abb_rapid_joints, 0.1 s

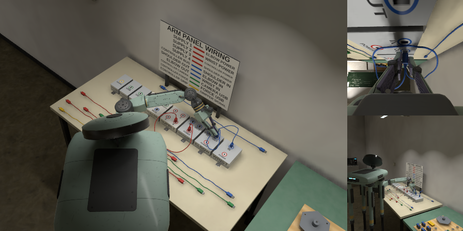R joints -6 89 79 93 -129 -67 -128, 508 -487 85, -54 -56 -62, 72 -70 0, 15. Torso joints 595. Base. Camera -716 -119 1586, 66 -7 -74, -5 -100 6
MoveAbsJ [-5.7,89.4,78.6,92.7,-128.6,-66.5,-128.3], vmax, fine, tool0;
g_MoveTo 15.0;
Set_torso [595.0];
Set_base [0.0,0.0,0.0];

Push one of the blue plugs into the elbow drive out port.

MoveAbsJ [-5.7,88.9,79.3,92.9,-127.8,-66.2,-128.2], vmax, fine, tool0;
g_MoveTo 0.2;
Set_base [-0.1,0.1,0.0];
